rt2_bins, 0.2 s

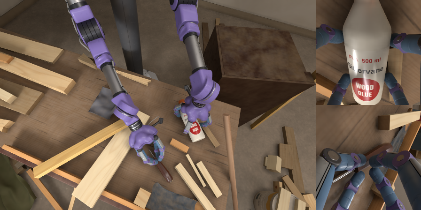R 867 -155 775, 78 18 -59, 57 -59 57, 15, tips 0 -19 177, 15 0 176, 0 16 175, -26 3 177. L 760 86 773, 9 -1 -100, -65 76 -6, 99, tips 0 57 179, 65 0 179, 1 -62 179, -57 0 179. Camera 922 -193 1500, -38 19 -90, 40 92 3

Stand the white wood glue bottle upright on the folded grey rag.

0 116 127 128 127 135 128 241 128 129 127 128 128 127 128 127 128 130 128 127 128 128 128 128 128 128 132 128 126 128 128 128 128 128 128 128 130 128 128
